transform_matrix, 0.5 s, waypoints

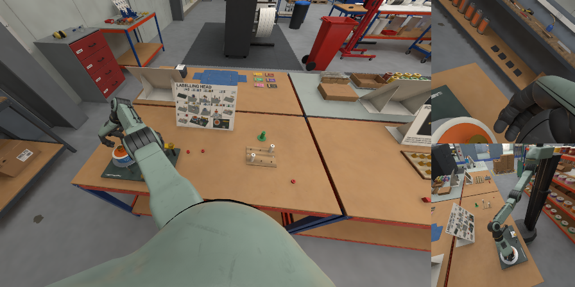R 542 631 122, 0 4 -100, -32 95 3, 38, tips 19 28 149, 30 85 150, 8 85 150, -13 48 79. Base. Head 7 52. Camera 106 8 769, 61 8 -79, 12 -99 0
matrix: -0.946 -0.323 -0.004 0.542 -0.323 0.946 0.035 0.631 -0.008 0.035 -0.999 0.122; gripper: 0.038; thumb: 0.019 0.028 0.149; index: 0.030 0.085 0.150; middle: 0.008 0.085 0.150; ring: -0.013 0.048 0.079
base: 0.000 0.000 0.000
head: 0.124 0.906

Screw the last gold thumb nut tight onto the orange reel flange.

matrix: -0.910 -0.415 0.002 0.521 -0.415 0.910 0.009 0.612 -0.006 0.007 -1.000 0.118; thumb: 0.019 0.027 0.149; ring: -0.013 0.048 0.080
